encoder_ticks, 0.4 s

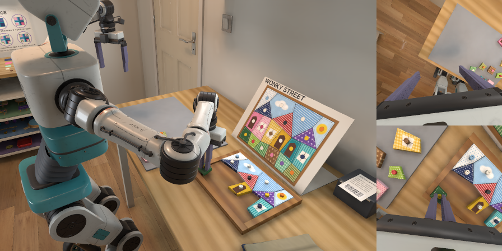R joints 64 71 -68 115 -99 91 18, 394 -341 829, 0 0 -100, 41 -91 0, 13. L joints 117 66 -84 122 -64 109 -89, 332 280 1045, 0 0 -100, 50 -87 0, 128. Torso joints 306. Base. Camera -94 -908 1451, 50 69 -52, 81 -59 0
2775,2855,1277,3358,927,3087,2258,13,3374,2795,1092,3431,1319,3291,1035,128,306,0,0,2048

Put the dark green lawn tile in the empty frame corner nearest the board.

2768,2855,1274,3356,921,3079,2257,0,3374,2795,1092,3431,1319,3291,1035,128,306,0,0,2048
